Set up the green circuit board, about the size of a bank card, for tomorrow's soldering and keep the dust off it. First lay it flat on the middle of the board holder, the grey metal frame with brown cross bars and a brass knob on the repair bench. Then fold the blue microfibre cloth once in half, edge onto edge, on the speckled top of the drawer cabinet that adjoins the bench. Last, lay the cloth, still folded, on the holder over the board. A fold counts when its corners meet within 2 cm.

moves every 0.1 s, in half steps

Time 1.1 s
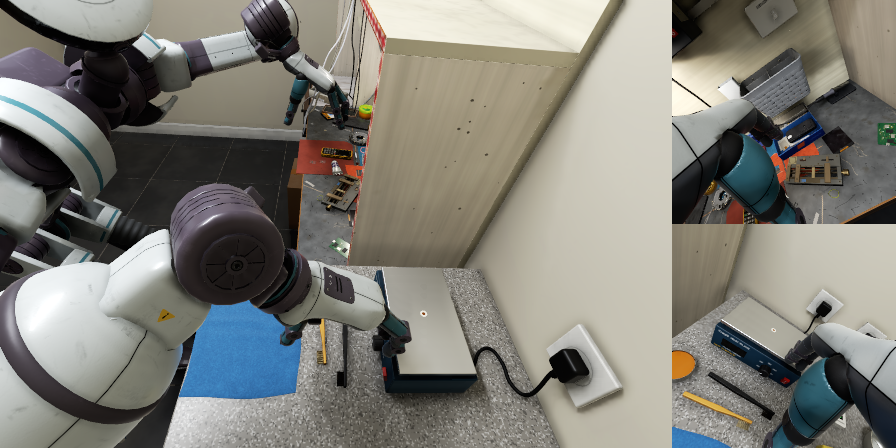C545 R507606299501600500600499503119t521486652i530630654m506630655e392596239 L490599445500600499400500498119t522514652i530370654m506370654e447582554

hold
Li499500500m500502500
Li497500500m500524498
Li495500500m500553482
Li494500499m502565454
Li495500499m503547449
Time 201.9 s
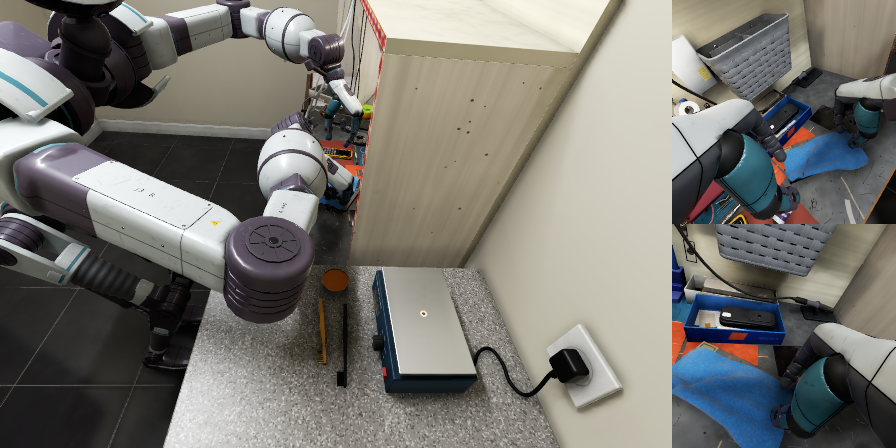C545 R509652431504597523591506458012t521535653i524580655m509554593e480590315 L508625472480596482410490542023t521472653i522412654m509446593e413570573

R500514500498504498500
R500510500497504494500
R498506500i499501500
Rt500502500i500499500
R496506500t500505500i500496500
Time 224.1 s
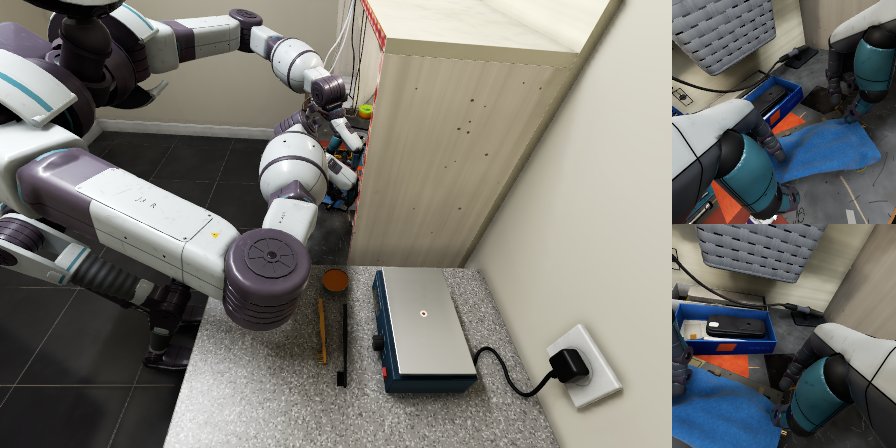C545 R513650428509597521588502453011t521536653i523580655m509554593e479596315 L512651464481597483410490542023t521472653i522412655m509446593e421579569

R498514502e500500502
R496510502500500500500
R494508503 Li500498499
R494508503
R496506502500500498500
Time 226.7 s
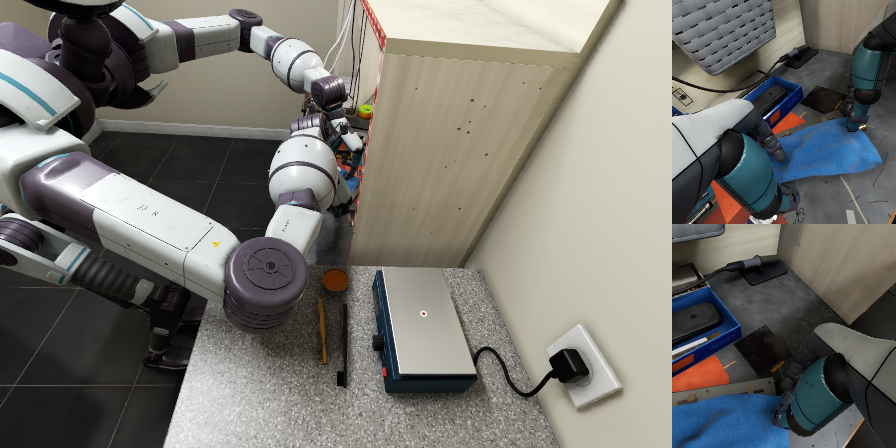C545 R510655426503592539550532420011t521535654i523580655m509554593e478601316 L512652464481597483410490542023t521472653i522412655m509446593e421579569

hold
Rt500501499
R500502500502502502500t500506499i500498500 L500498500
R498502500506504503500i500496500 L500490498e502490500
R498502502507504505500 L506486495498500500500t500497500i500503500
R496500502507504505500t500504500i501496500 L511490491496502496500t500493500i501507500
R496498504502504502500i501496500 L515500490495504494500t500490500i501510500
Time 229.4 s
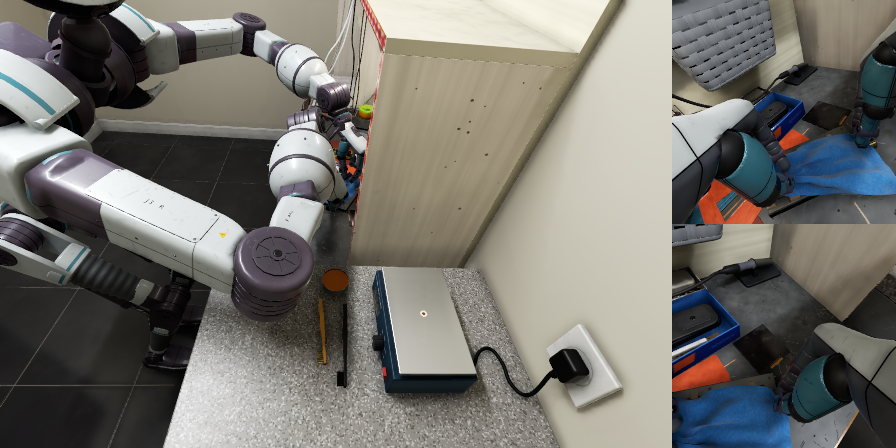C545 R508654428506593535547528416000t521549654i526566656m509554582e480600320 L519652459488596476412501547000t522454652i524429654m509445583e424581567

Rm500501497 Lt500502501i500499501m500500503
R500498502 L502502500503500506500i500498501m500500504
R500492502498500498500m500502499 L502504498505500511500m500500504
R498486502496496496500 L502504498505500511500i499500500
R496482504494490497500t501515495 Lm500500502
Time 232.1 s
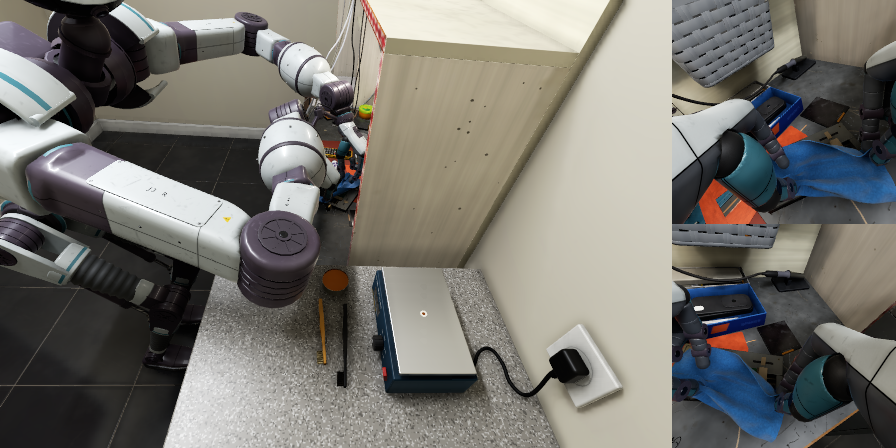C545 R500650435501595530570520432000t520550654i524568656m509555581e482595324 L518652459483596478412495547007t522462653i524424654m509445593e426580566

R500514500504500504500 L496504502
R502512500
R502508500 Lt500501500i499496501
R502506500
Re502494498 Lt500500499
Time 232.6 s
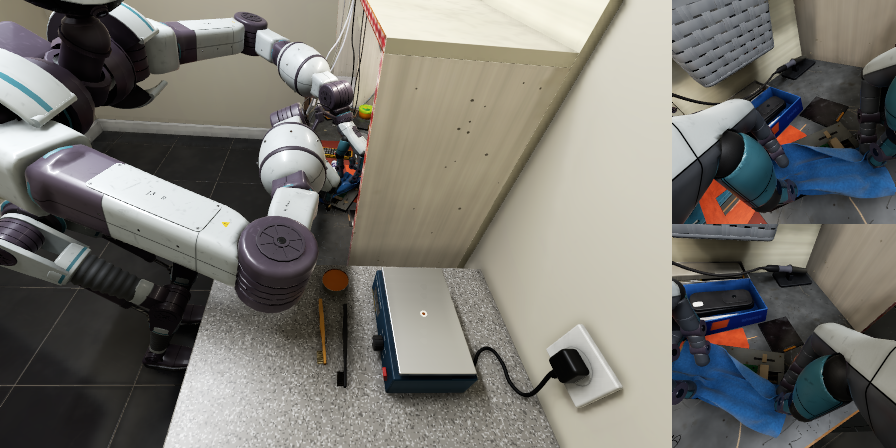C545 R500652435500595532570522432000t520550654i525568656m509555581e481597323 L518652460483596478412495547009t521464653i523422655m509445593e426580566

Rt502510497i502489497
R502504500500500502500t502511497i502488496m500500499 Lt500499500
Rt502512496i502486496m500500498
Rt502514495i502485495 Lt500498500i500502500
Rt502514495 Lt501494498i501507498m500500497
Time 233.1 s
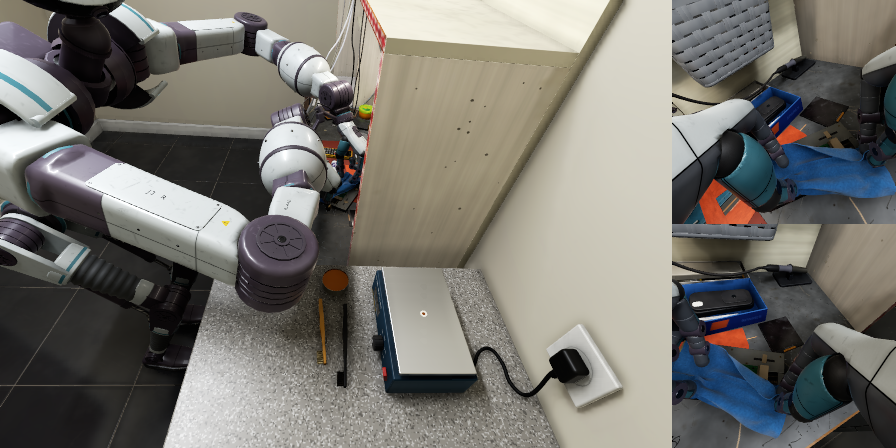C545 R501652434500595532570523432000t520549654i525567656m509555580e482596322 L518652460483596478412495547007t521462653i524423655m509445592e426580566

Rt503515495i503484494m500501499 Lt500495499m500501496
Rt502515495 Li500503499m500500496
Lt500500501m500500496
Lt500501500i500499501m500500496
Li500499501
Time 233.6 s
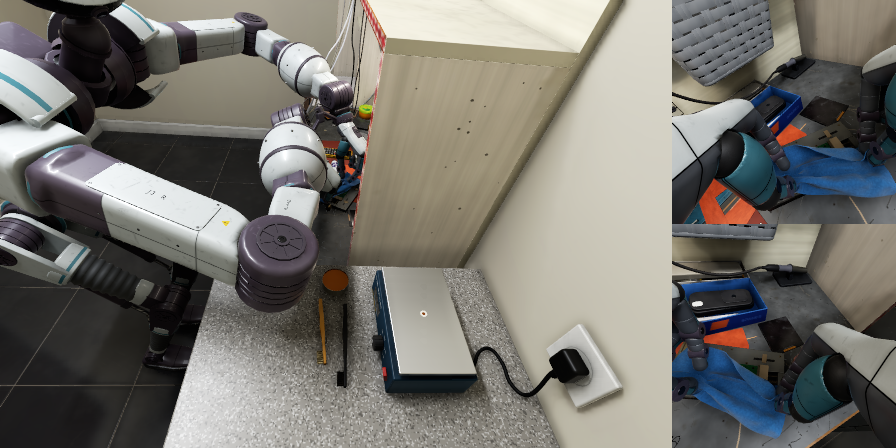C545 R501652434500595532570523432000t520550654i525567656m509556579e482596322 L518653460482596478412494547001t522458652i524428654m509446586e426581566

Lt500501500m500500499
Lt500501501i500498501m500500501
Lt500501501m500500503
hold
Lm500500503
hold
Lm500500502
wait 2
Lm500500501
hold
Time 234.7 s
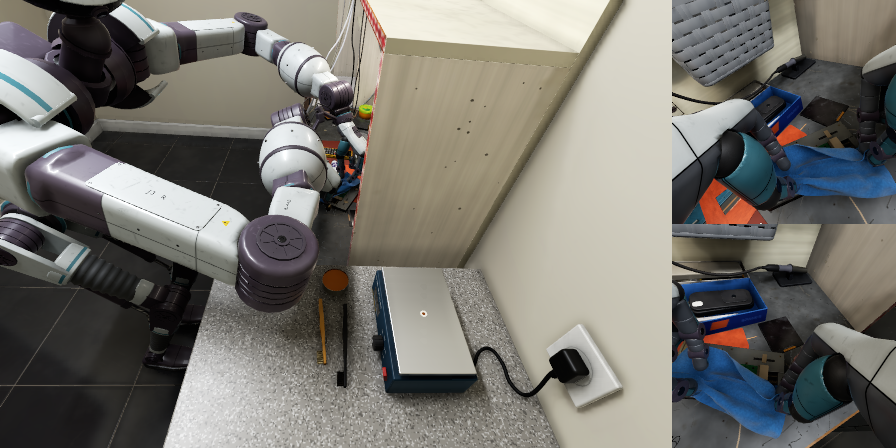C545 R501652434500595532570523432000t520550654i525567656m509556579e482596322 L518652460482596478412495547002t522460653i525428654m509446591e426581566

hold
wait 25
R506504497502500502500 L500502502
R509506493504500504500
R515506490 L498502502
R517504490 L496502502
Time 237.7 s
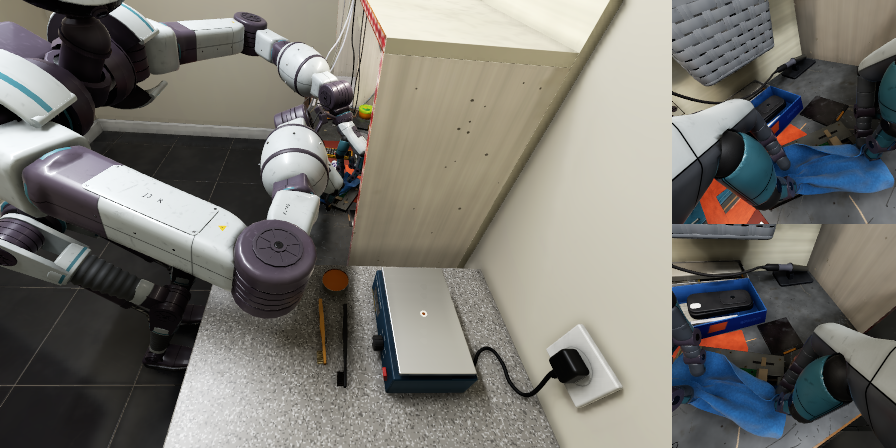C545 R503652433498594534570525433000t520550654i525567656m509556579e481596320 L517652460483596478412495547003t522460653i525427655m509446591e426580566

R519504492 L494502505
R519504492
R517504490 L496502502
R517506490 L496502500
R513506492 L496502500
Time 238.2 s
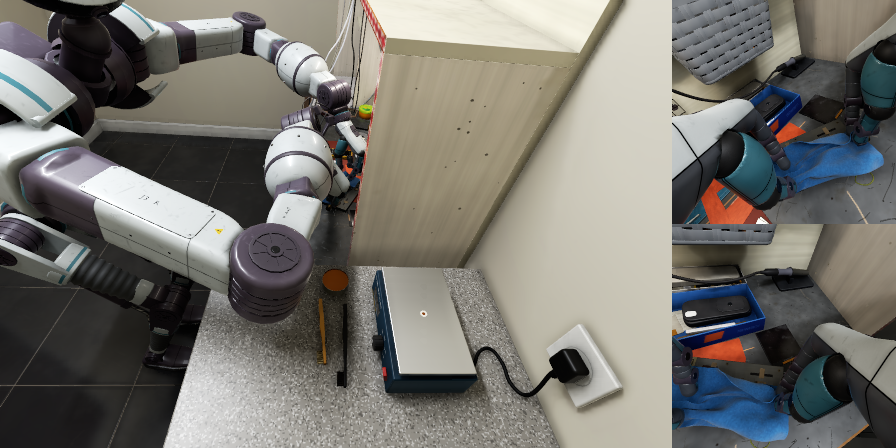C545 R507652431498594534570525433000t520550654i525567656m509556579e480596318 L516652461483596478412495547003t522460653i525427655m509446591e424580567

R509504495 L498502502e500492500
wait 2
Rt502513496i502486495
R502504500t502514496i502485495
Rt502515496i502484495
hold
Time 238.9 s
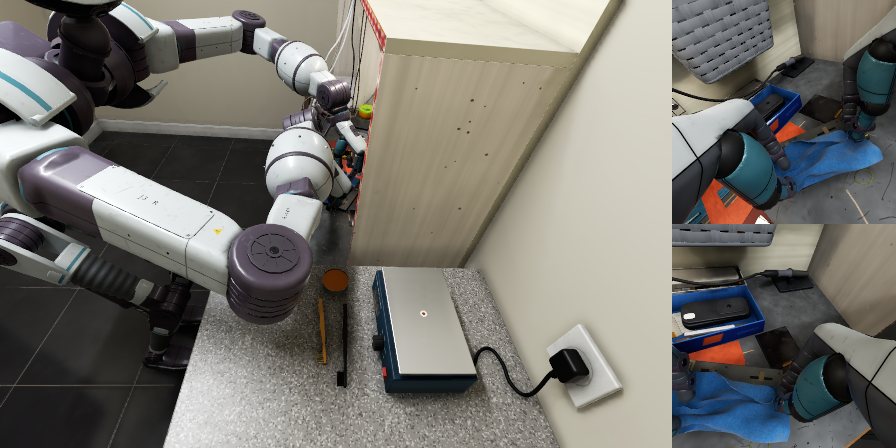C545 R508652430498594534570525433000t520550654i525567656m509556579e480596317 L516652461482596478412495547003t522460653i525427655m509446591e424579567

hold
R500504500
Rt503516495
hold
R502504500498498500500
R504504498498492498500
R506504497496486496500t502514495i502486495 L500502500i499499500m500500501
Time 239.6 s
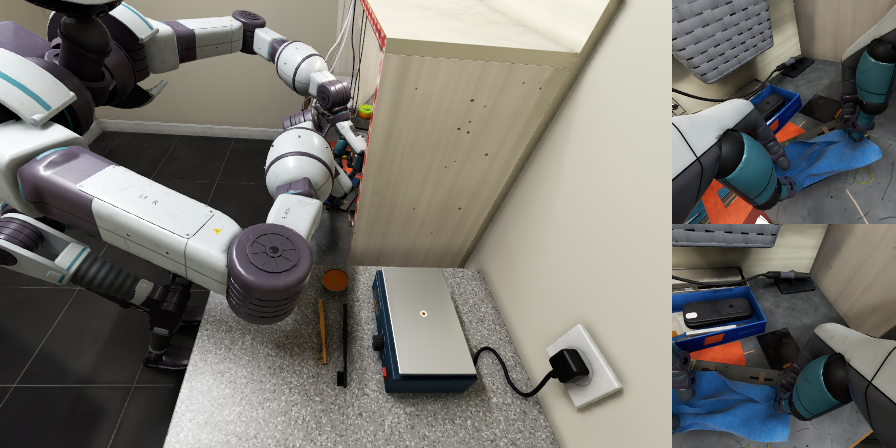C545 R508653430498595532572524435000t520549654i525566656m509556579e480595317 L516652461482596478412495547003t522460653i525427655m509446591e424579567

R502506500493478493500t502504497i500496498m500499505e501484494 Lt500502500i499497500
R498506504491474489500t502490499i498513501m500500507 L498502500t500504500i499494500m500500502
R493506507488480483500t501483500i497521501m500498510 L498502502t500504500i499493500
R491506509488488481500t502482500i498519499m500500508 L498502502i499493501
R491508507490492483500t500490500i498517499m500501504 Lt500502500
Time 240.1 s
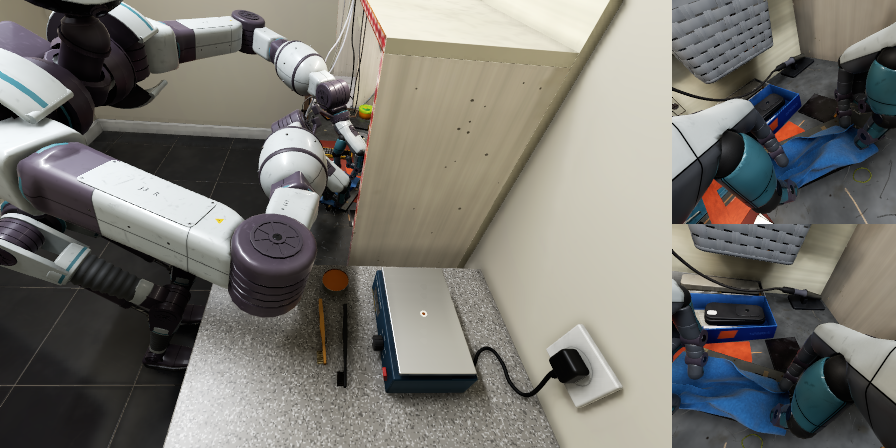C545 R507653431506597523584508446015t522533653i523581654m509555590e481591318 L515652461483596478412495547010t522464653i523421654m509446593e424579567

R492508505493494489500t500497500i499513499m500500503 Li500496501
R494506503495494492500 Li500496501
R494504503496496496500t499502500i498511500m500499502 Li499496500
R494504505498496498500t500506499i500500501m500499500
R494504505t500509498i500492500m500500496 L500504500
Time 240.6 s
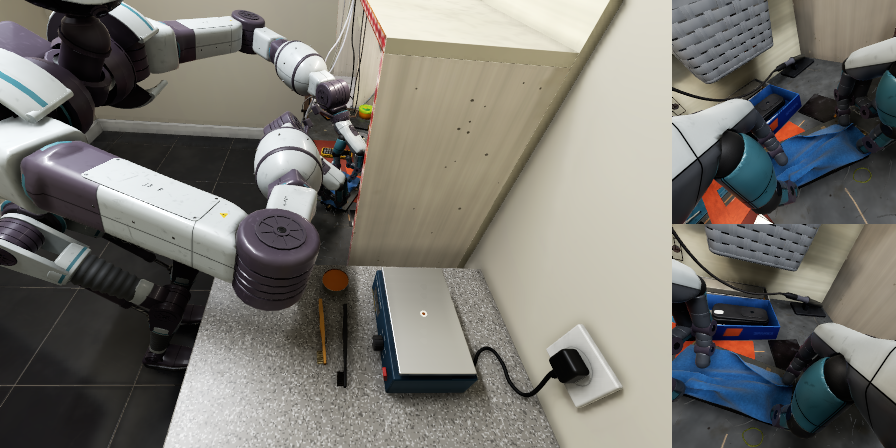C545 R506653432510597520586501450014t522537652i522589654m509554592e482591321 L515652461483596478412495547012t522465653i523418654m509446593e424579568

R494504503500498498500t500510498i501488499m500499496e502494504 Li499497501
R494504505m500500496 Lt500496499i500502500m500500499
Rm500500496 Lt500492498i501507498m500500496
Rt500500501i500500501m500500496 Lt500490498i501509498
Rt500497501i500502501m500500496 Li501506499m500500496
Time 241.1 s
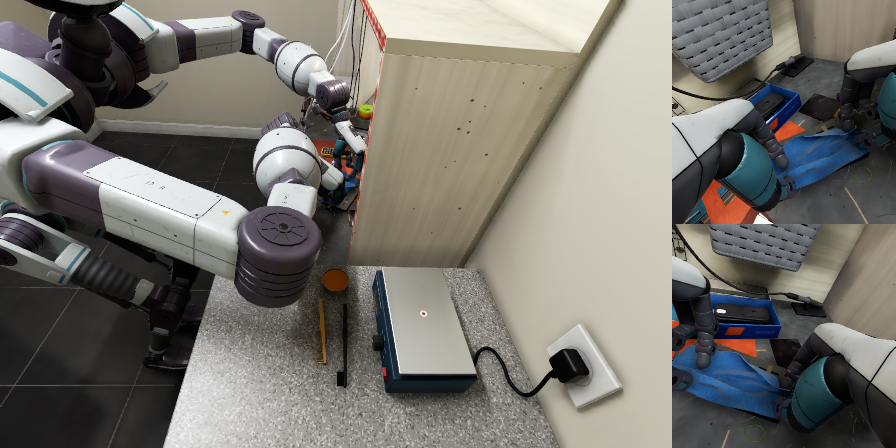C545 R505653432511597520587500450001t522545651i524579653m509554585e482590321 L515653461482596478412495547000t522456651i524426653m509446589e424580568

Rt500497501m500500496 Lt500498500i500502500m500500496
Rm500501498 Li500499501m500500496
Rt500498501i499503501m500501501 Lt500502501i500498501m500500496
Rt500498501m500500503 Lt500502501m500500496
Rt500498501i499503501m500500504 Lm500500498
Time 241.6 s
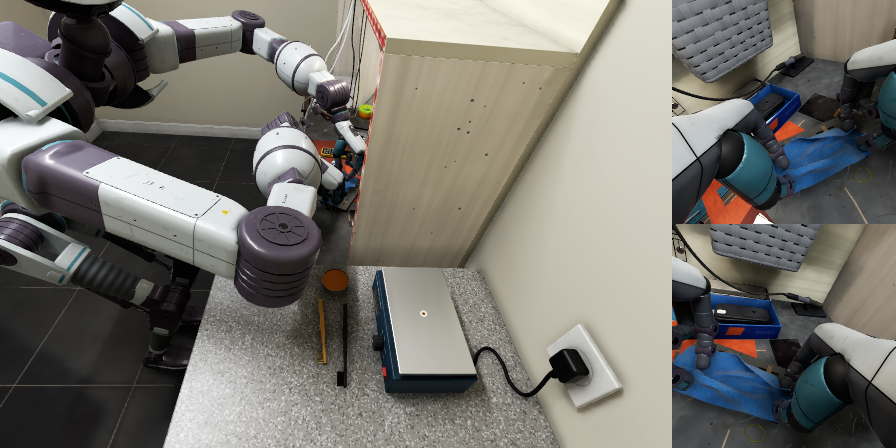C545 R505653432511597520587501450005t522542652i523581654m509554584e482590321 L515652461482596478412494547001t522457652i524426654m509446583e424580568

Rm500500504 Li499498501m500500501
R500504500 Lm500500503
Rt500496500m500500503 Lt500502500
R498504500t500492501i500503501m500499504 Lt500504501i500497501m499499504
Rt499490501i499504501m500499504 Lt500505501i500496501m499499505
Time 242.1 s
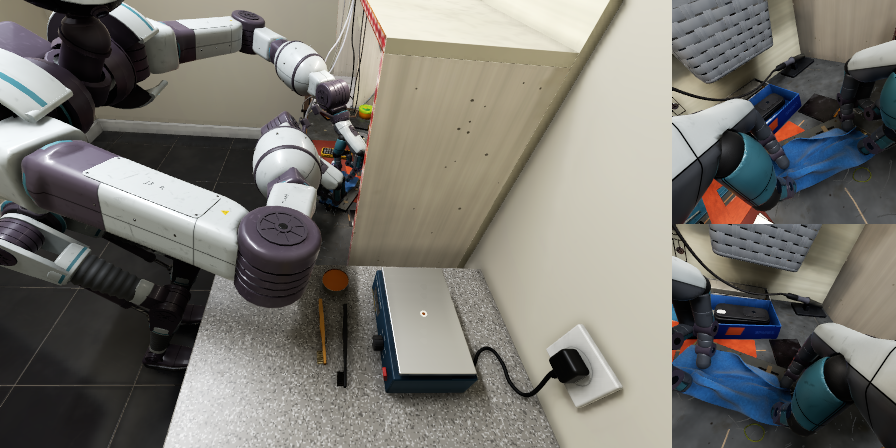C545 R505653432511597520587500450011t522537653i523582654m509554590e482590321 L515652461483596478412495547005t521460653i524424655m508445587e424579568

Rt499491501m500500503 Lm500499504
Rt500495500i499504500m500501502 Li499496500m500500503
Li499496500m500500502
Rt500500499 Li499496500m500500502
Rt500501500i499503501 Li499496501m500501502
Ri499503501
R500504502i499503501 L502502500i499497501
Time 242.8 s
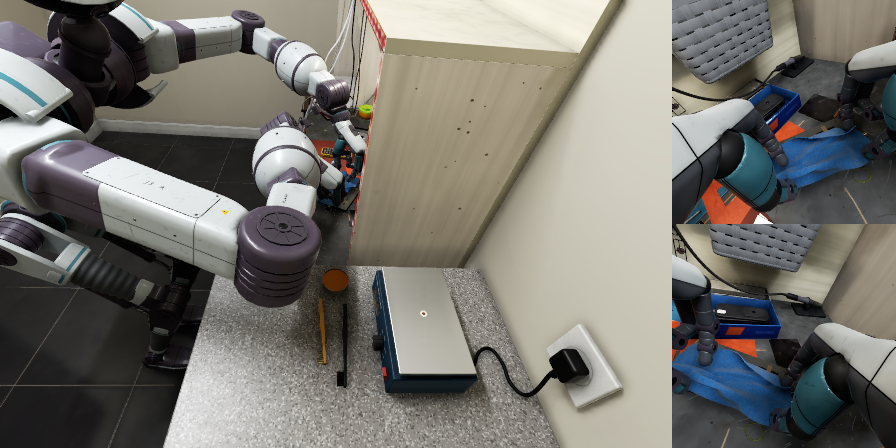C545 R505653432511597520587500450018t521531653i523585655m509554593e482590321 L515652461483596478412495547009t521463653i523421655m508446593e423579568

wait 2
L502504500
hold
Li499499500
hold
R502504500500498502500t500498500i499504500
R504498500t500497500i499506500
R506492497500500502500t500497500i499506500
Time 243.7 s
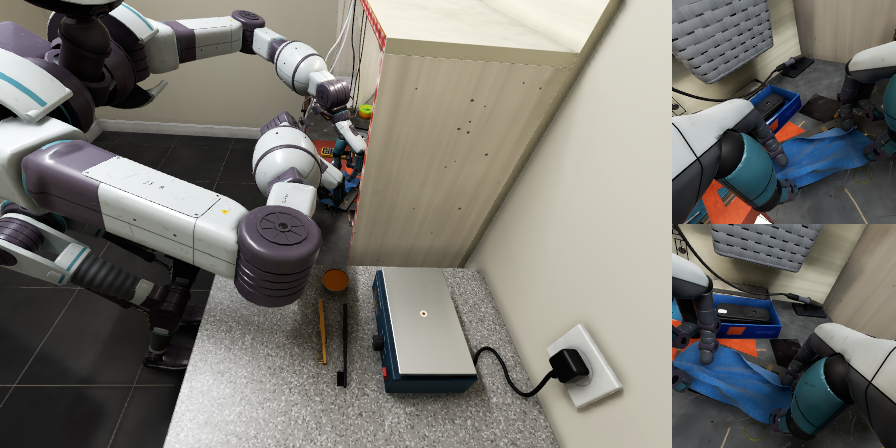C545 R505653433511597520587501451021t521530653i522588655m509554593e482590321 L516652461483596478412495547009t521463653i523421655m508446593e424579568

R508490497
R508494497i500499500
R509500495i500497500
R509504495
R508508495500500498500
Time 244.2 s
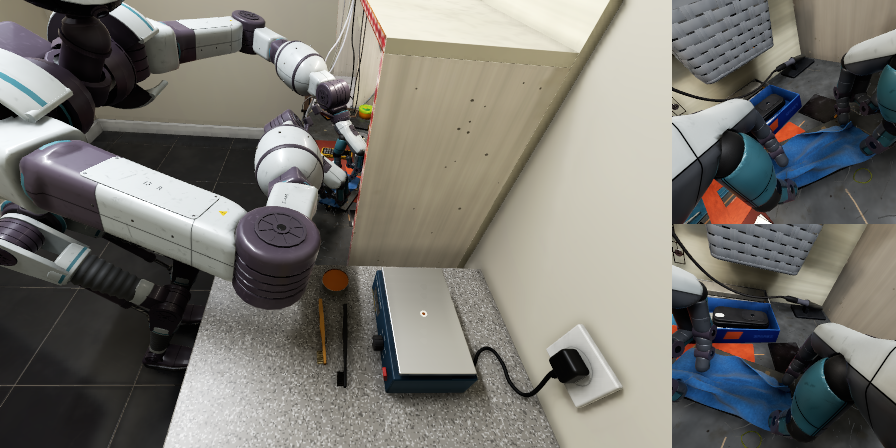C545 R507652432510597520587501451023t521528653i522589655m509554593e482589320 L516652461483596478412495547009t521463653i523421655m508446593e424579568

R504508498498500496500i500499500 Li499499501
R502508500
hold
hold
hold
R500504500t500502500i500497500
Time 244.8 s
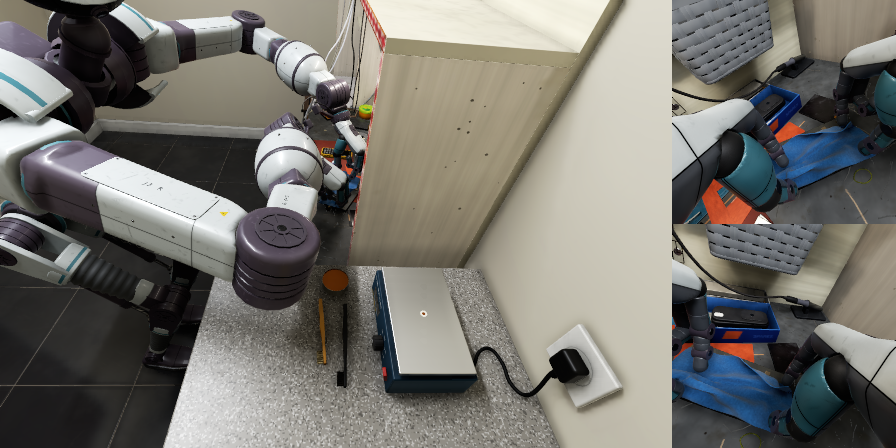C545 R507653431512597519587499451023t521528653i522588655m509554593e482590320 L516652461483596478412495547009t521463653i523421655m508446593e424579568

R498504500502500502500t501504499i501495499 Li499498500
R498504502t501513497i502487497m500500497
Rt502519495i503481495m500499496 Li499498499
R500502502i502486496m500500496
R500502500500500502500t500507499i501494499m500500496
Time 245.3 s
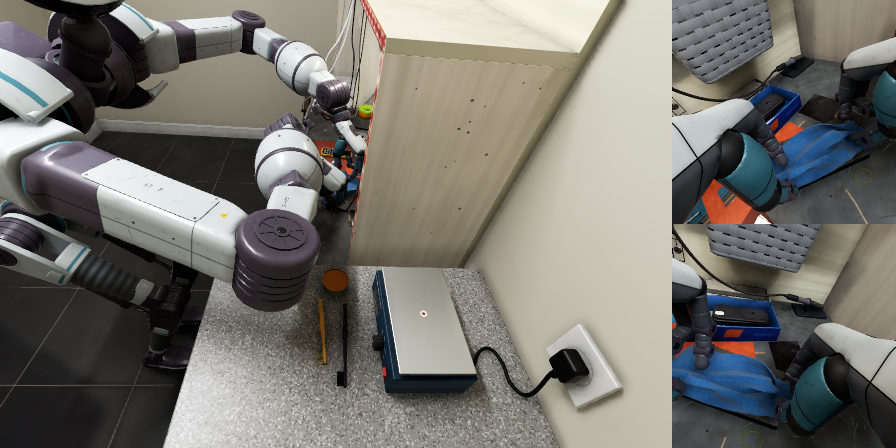C545 R507653432511597520587501451000t523546649i525569651m509554588e482591320 L516652461483596478412495547009t521463653i523421654m508446593e424580568

R500500500500500504500t499498502i499502502m500500496
R500500500502500504500t499496502i499504502
Rt499493502i499507502m500499500
R496502502500500500500t499488502i498513502m500499504e502494502 Li499499501
R494502503t499484502i498516502m499500506 Lt500496499i499500500
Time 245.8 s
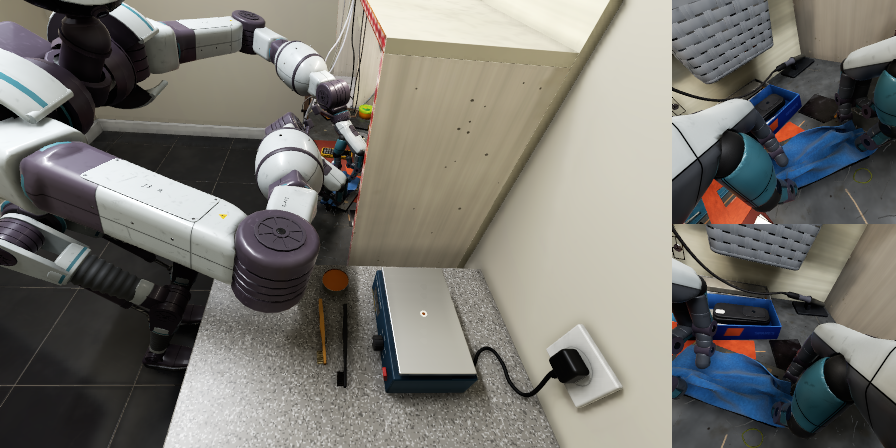C545 R506653432509597521587503451009t522536652i523580654m509553588e482591320 L516652461483596478412495547009t521463653i523421655m508446593e424580568

R494502503t499486501i498514501m499501506 Lt501493498i501504499m500500497
Rt500490501i499511501m500500503 Lt500501500i500501500m500499500
Rt500497500m500501502 Li500499501m500500501
Ri499506500
Rt500501500 Li499497501
hold
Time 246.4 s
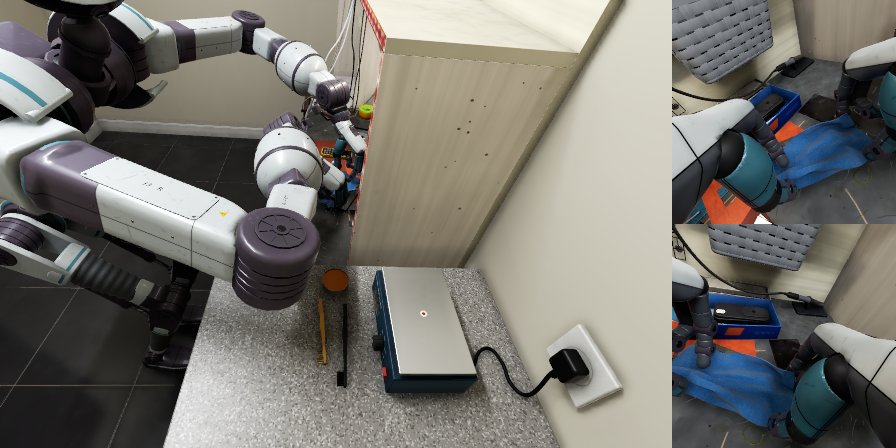C545 R506653432509597521587502451027t521526653i522592654m508555593e482590320 L516652461483596478412495547008t521463653i523422655m509446593e424580568

Rt500504500i499499500m500500499
Rt501509499i501492500m500500497 Li499497501
R506504499t501515497i502486498m500499496
R510504497t501513497i502486498m500500496
R513504494t500506499i500493499m500500496
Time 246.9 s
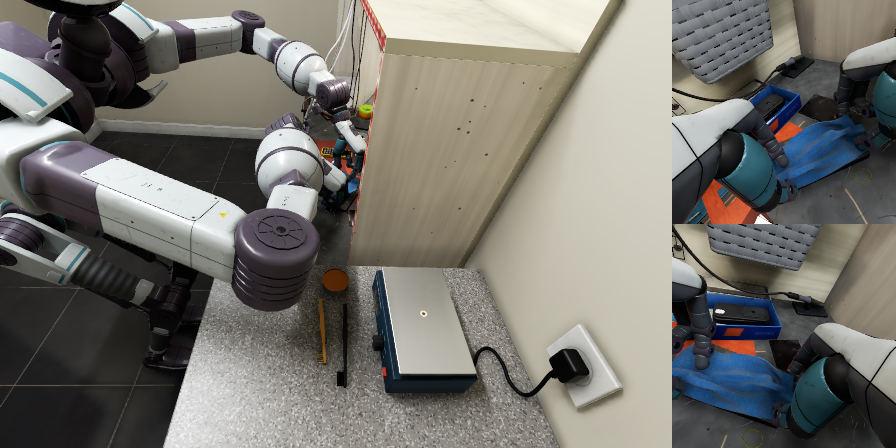C545 R507653432509597521587502451005t522540651i524578652m508554588e482590320 L516652461483596478412495547009t521463653i523422655m509446593e424580568

R513502492t500500501i500500501m500500497 Li499497500
Rt499494501i499506501m500499500
R500502500t499486502i498513502m500500503
R494502503500498500500t499482502i498517502m500500506 Li499497500
R494502505t500484501i498515501m500501504
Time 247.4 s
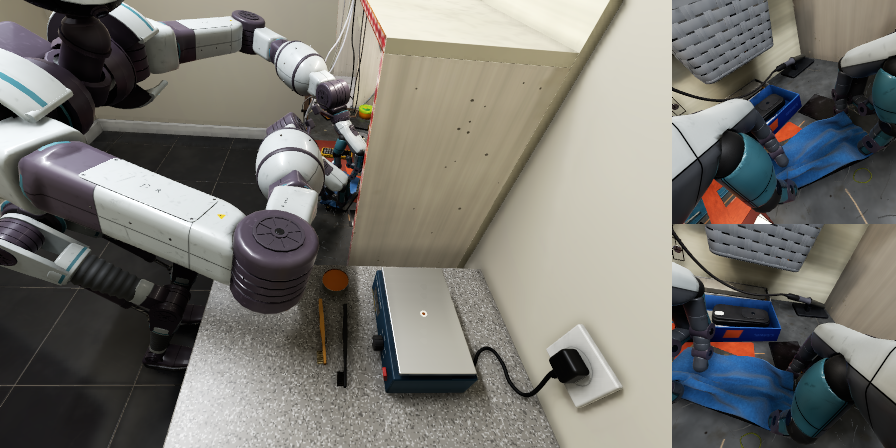C545 R507653431509597521587502451026t521525653i522590655m509554591e482590319 L516652461483596478412495547009t521463653i523421655m509446593e424580568

R496504502t500491500i498513500m500500503
R498506502500500500500t500497500i499509500
Ri499507500m500500501
R500504500
hold
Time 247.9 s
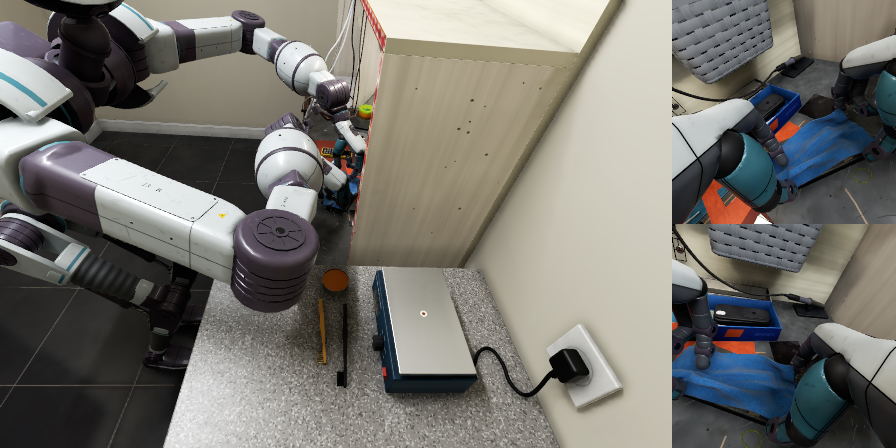C545 R507653432510597521587502452037t521520653i521600654m509554593e482590319 L516652461483596478412495547009t521463653i523420655m509446593e424580568

Ri500501500
hold
Ri500499501
R502504500500500502500 Li499498501
R504500500505500511500i500498501
R506498497510500521500t500501500i500499500e491500473
R508498495513500523500t500505500i500495499 Li500499501
R508500495510500519500t500508500i501492500
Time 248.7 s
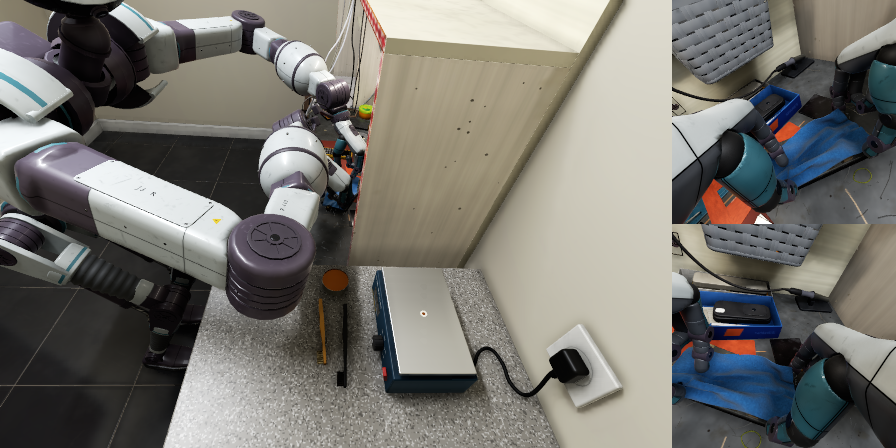C545 R508652431500597526587513452034t521521653i521597655m509554593e481590316 L516652461483596478412495547009t521463653i523421655m509446593e424579568

R508502497508500513500t500505500i501490500
R508504497505500508500t500503500i500495500
R508504497t500503500i500495500 Li499498500
R506504497t500503500
R506506497500500498500i500498500
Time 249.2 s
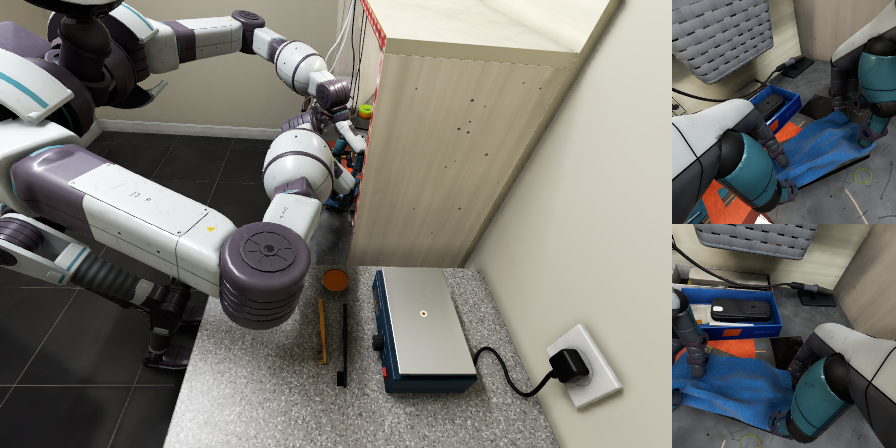C545 R509652430494595529586520452022t521528653i522586655m509554593e479591313 L516652461483596478412495547009t521463653i523421655m509446593e424580568

R504506500497500494500t501509498i502491498m500500497
R500508500490500485500t500501500i500501500m500501500
R496508502485500477500m500500501e513490529 Li499498500
R496506504490500479500e511490527
R498504502492500487500t500501500i499502501
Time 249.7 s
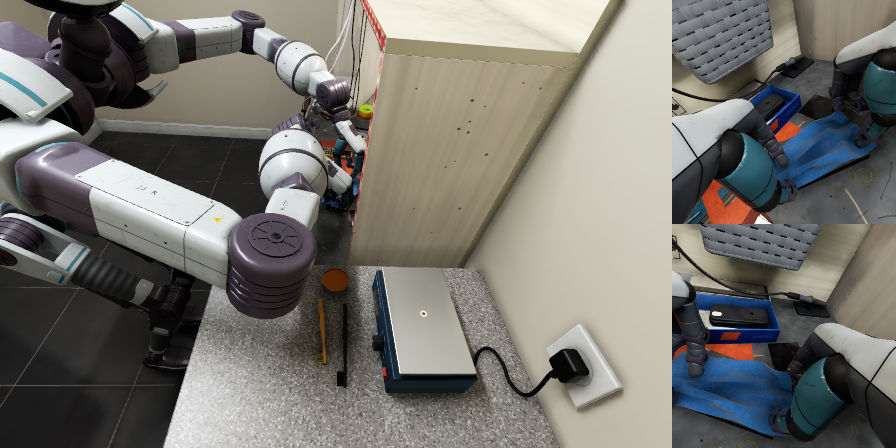C545 R510653430507597522587505451019t521530653i523584654m509554593e481589317 L516652461483596478412495547009t521463653i523421655m509446593e424580567

R498504502t500501500i499502501 Li500498500
R496504502t501512498i501491498m500500498
R496504502500502502500t501522494i503479494m500499496 Li500498500
R496504502t502524493i504476493
Rt501511497i502490497m500500496 Li499499500
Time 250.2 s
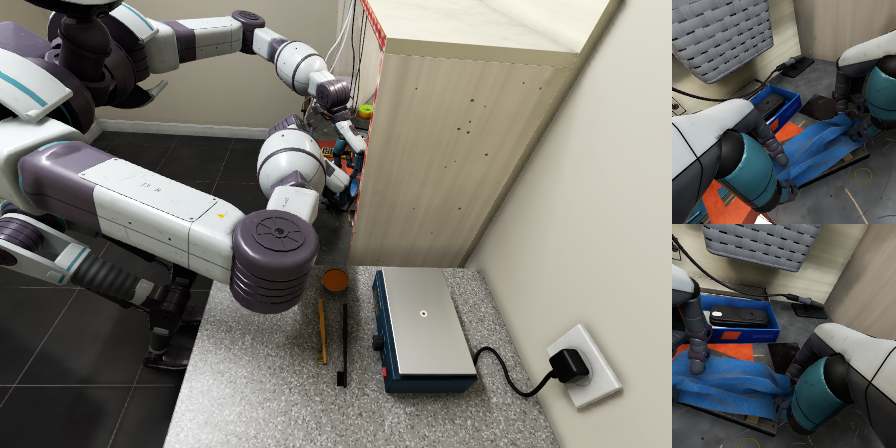C545 R509653431509597521587502451000t523547649i525569651m509553590e482590319 L516652461483596478412495547009t521463653i524420655m509446593e424580568

Rt500499501i500502501m500500496
R502498500502500504500t499494503i498507503m500500496
R502498500505500508500t499493503i498507503m500500496
R502498498507500509500t499496502
R502498498505500509500i500500501m500501499
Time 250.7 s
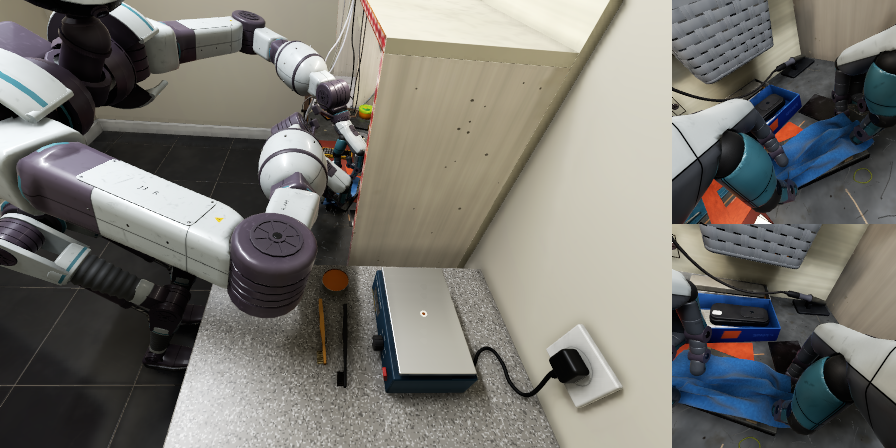C545 R509653430505597523587507451003t522541653i524575654m509554584e481590317 L516652461483596478412495547009t521463653i523421655m509446593e424580567

R502500500503500508500t500502500i500499500
Rt500501500m500501502
hold
Ri500501500m500500503
Rt500499500i500501501m500499503
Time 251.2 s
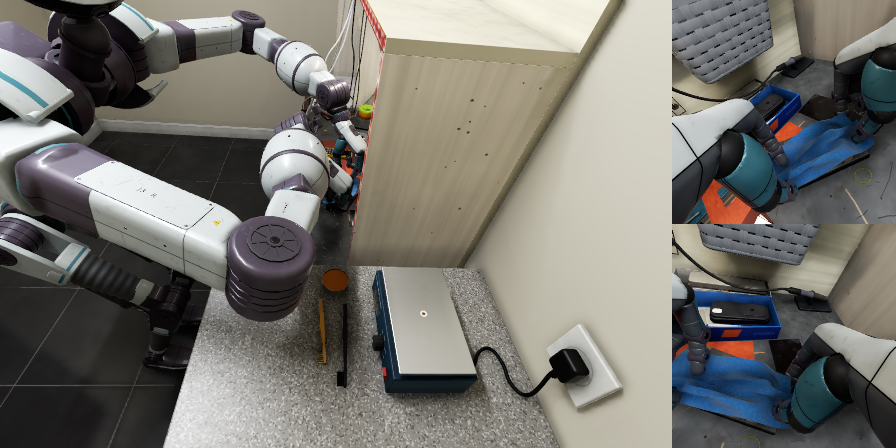C545 R509653430502597525586511451002t522542653i524574654m509555586e480591316 L516652461483596478412495547009t521463653i523421655m509446593e424580567

Rm500500503 Li499499501
Rm500500503
R502504498
Rm500500502
hold
hold
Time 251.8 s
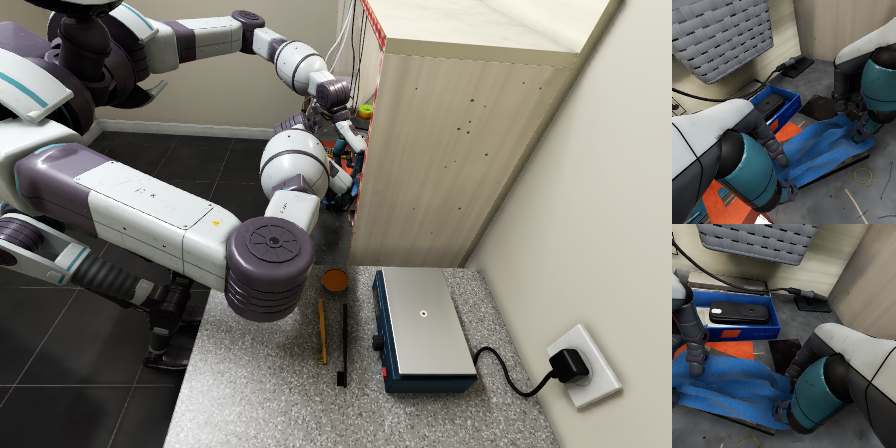C545 R509653430502597525586511451002t521541653i524573654m509554590e480591316 L516652461483596478412495547009t521463653i523421655m509446593e424580568

R498506502497500494500
R498508502495500489500i499502500m500500501
R496508504495500491500t500497501i499505501
R494506505t500491501i498511501m500500502
R494506505t500488501i498514501 Li500499500
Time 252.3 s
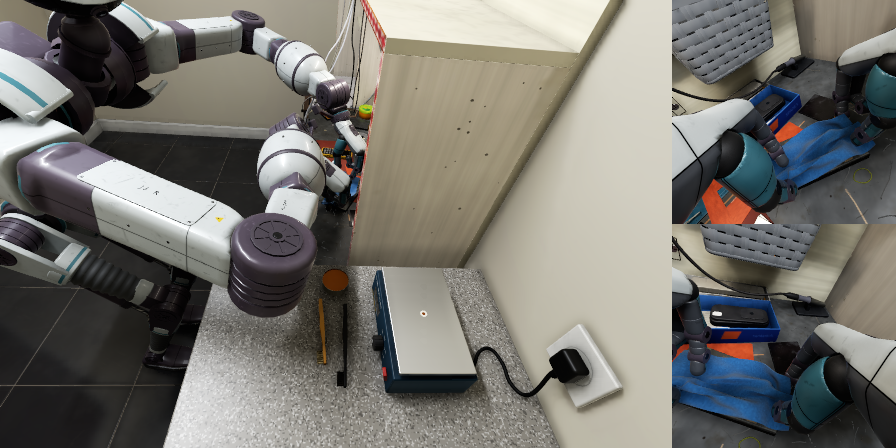C545 R508653431508597522587504451006t521539653i524576654m509554592e481591318 L516652461483596478412495547009t521463653i523421655m509446593e424580568

R494506505498498500500t500488500i498513500
R494506505t500491499i498512500
R496506502500498502500t500494499i499510500e500498502
R496506502t500498500i499509501e500498500 Li499499500
R496506502t500501500e502496500
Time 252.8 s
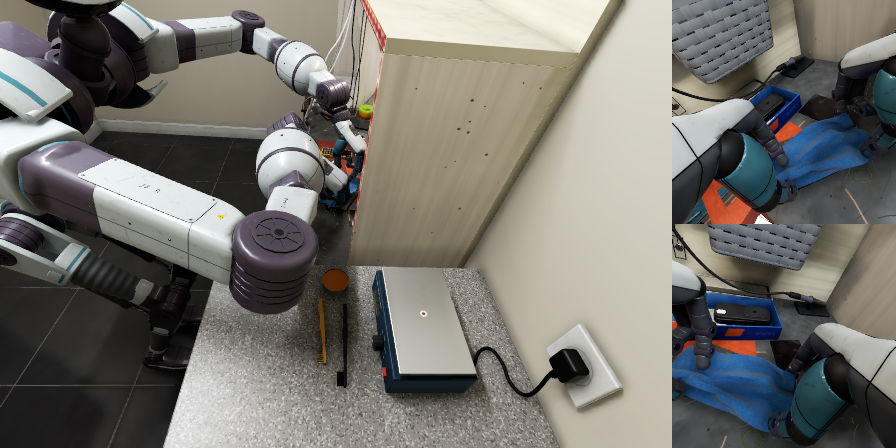C545 R507653432508597522588504452025t521526653i522588654m509554593e482590319 L516652461483596478412495547009t521463653i523421655m509446593e424579568

R496506502t501506500i500501501e500504502
R496506502t501512498i501491499m500500497e500504500
Rt501518497i502483497m500499496
Rt501515497i502484497m500500496
Rt500507499i501493499m500500496
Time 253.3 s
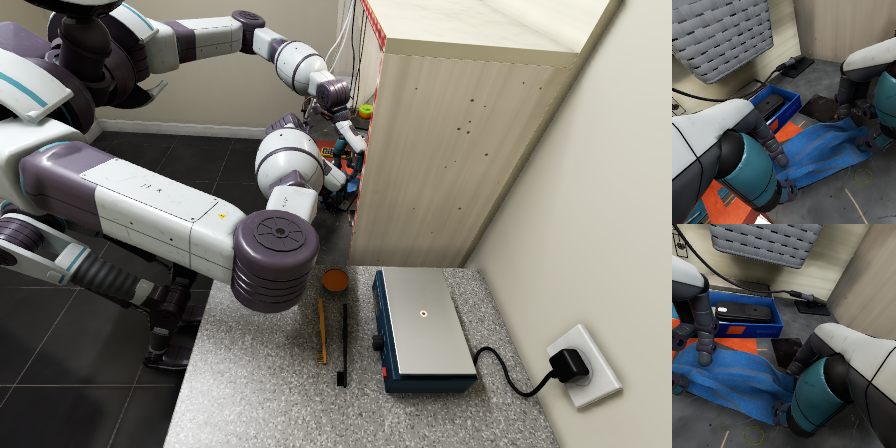C545 R506654432507597522588504452001t523543650i524575652m509554589e482590319 L516652461483596478412495547009t521463653i523421655m509446593e424580568

Rt499497502i499504502m500500496
Rt499493502i499508502m500500496
Rt499495502i499505502m500500497
Rt500499501m500501499
hold
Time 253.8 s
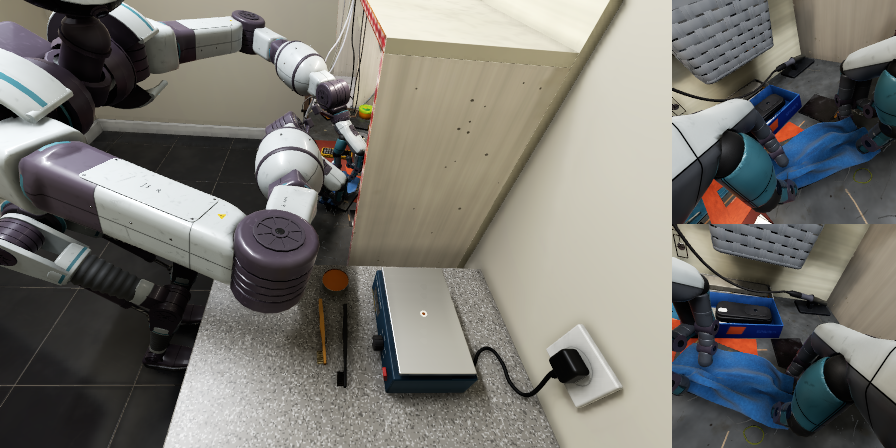C545 R506653432507597522588505452006t522539653i524577654m509555584e482590319 L516652461483596478412495547009t521463653i523421655m509446593e424580568

Rm500500502
R502504500500500502500m500500503 Li500499500
R502504500502500504500t500499500m500500503
R504504500503500506500m500500503
R502504500503500506500m500500503
R502504500503500506500
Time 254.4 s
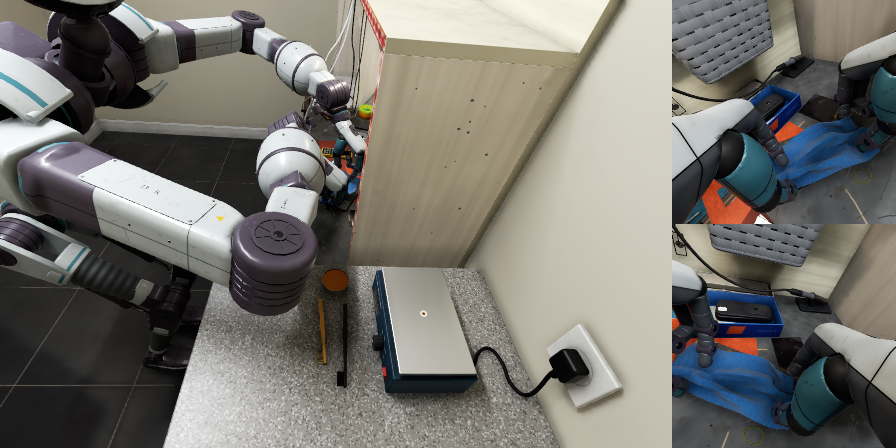C545 R506653432504597523587508452007t522539653i524577654m509554588e481591318 L516652461483596478412495547009t521463653i523421655m509446593e424580568

Rm500500502
Ri500503501
R500504500500500502500
Ri499503501m499500501
Rt500497501i499503501m499500503 Li499500500
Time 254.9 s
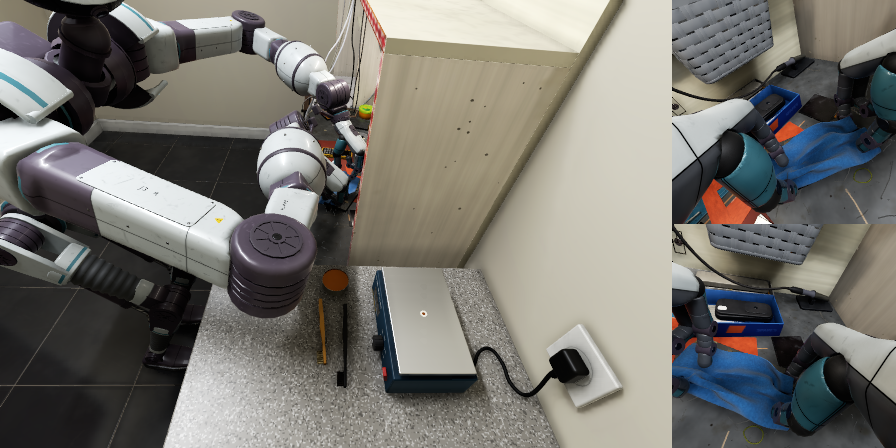C545 R506653432503597524587510452007t522539653i524577654m509554590e481591317 L516652461483596478412495547009t521463653i523421655m509446593e424580568

Rt500493500i499508501
Rt500490500i498513501m500500502
Ri498515501
R502506500i498514501
Ri498512500
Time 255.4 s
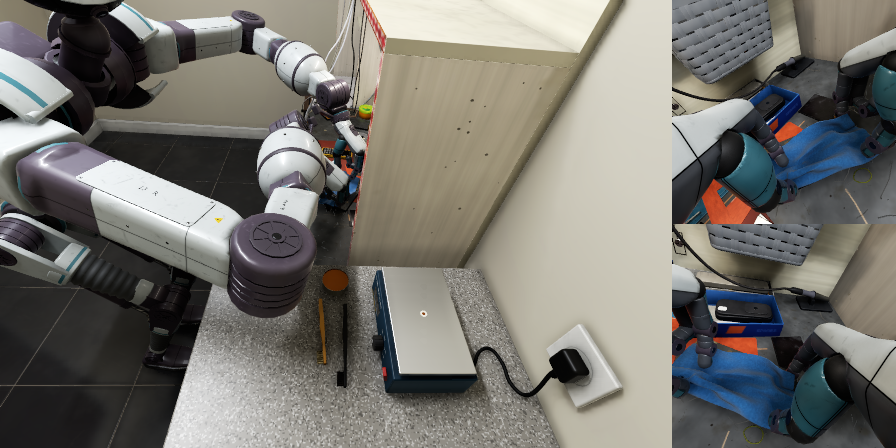C545 R506653432503597524587510452021t522529653i523587654m508554593e481591317 L516652461483596478412495547009t521463653i523421655m509446593e424580568

Ri498510501
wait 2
Li499499500
R502508500502500504500
R504506500508500513500i499505501
R506504497510500521500t500501501i499502501
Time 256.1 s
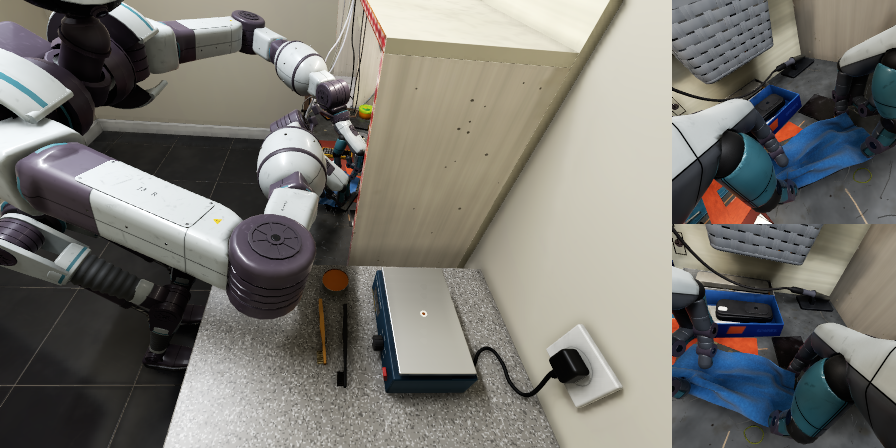C545 R506652432500597526587513452024t522528653i522590655m508554593e481591316 L515652461483596478412495547009t521463653i523421655m509446593e424580567

R508504495510500519500t500504500i500496500
R508508495505500511500t500505500i501495500
R506510497505500508500t500505500i501495500
R504508500503500506500t500504500i501496500 Li499499501
R506508497503500506500t500504500i500497500
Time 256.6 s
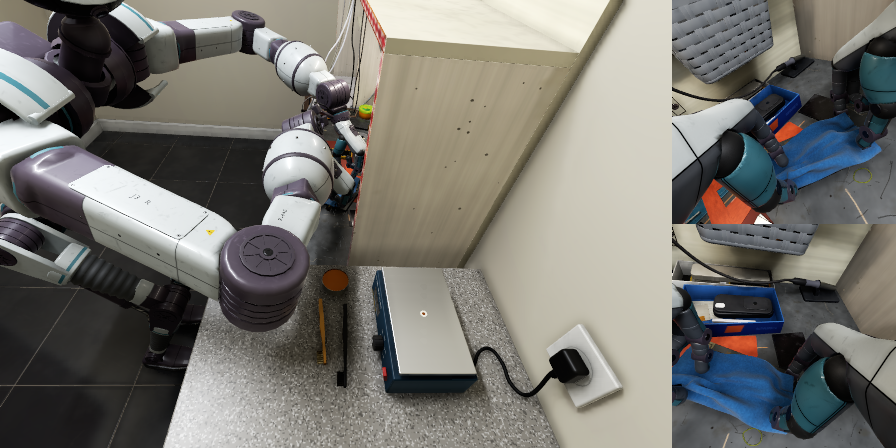C545 R508652431491595531585523453014t522534653i523583654m508554593e479592313 L516652461483596478412495547009t521463653i523421655m509446593e424580568

R506508497503502506500t500504500i500497501
R506508497503502506500t500504500i500498501
R506508497503502506500t500504500i500498501e500496496
R506508497503504506500t499504500i500496500e500496496
R506508497502504504500t499504500i500497501e498504496
